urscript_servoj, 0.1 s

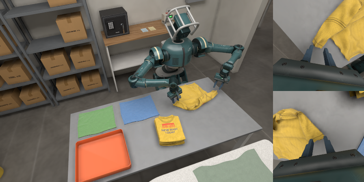R joints 74 54 -77 120 -93 86 -128, 390 -173 865, 0 18 -98, 21 -96 -17, 35. L joints 77 66 -79 123 -90 83 13, 373 226 867, 0 -18 -98, -69 -72 13, 35. Torso joints 321. Base. Camera 1179 -643 1818, -72 14 -68, 27 96 -9
servoj([1.2950, 0.9475, -1.3360, 2.0862, -1.6276, 1.4985, -2.2383]) # right
rq_move(175) # right
servoj([1.3375, 1.1479, -1.3870, 2.1526, -1.5704, 1.4482, 0.2332]) # left
rq_move(173) # left
set_torso([0.321])
set_base([0.000, 0.000, 0.0000])

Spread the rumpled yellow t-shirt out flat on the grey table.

servoj([1.3121, 0.9455, -1.3192, 2.0828, -1.5988, 1.5218, -2.1570]) # right
servoj([1.3572, 1.1480, -1.3702, 2.1500, -1.5395, 1.4742, 0.1876]) # left
set_base([0.000, 0.000, 0.0001])
